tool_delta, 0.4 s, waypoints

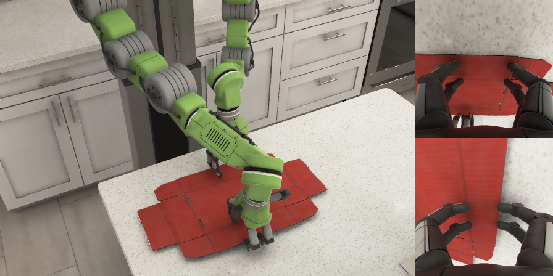R 69 908 728, -9 98 19, 40 21 -89, 43, tips 19 -30 130, 18 29 130, -18 31 131, -18 -30 131. L 45 901 956, 8 97 -22, 93 1 38, 82, tips 19 49 146, 18 -49 147, -18 -49 147, -18 49 147. Base. Camera 923, -2 64 77, 100 3 0

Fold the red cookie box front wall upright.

R497514500494498492501t500500500i500501500m500494498r500499500 L504501512498499499499t500498501i500499501m500500500r500500500 B500500500
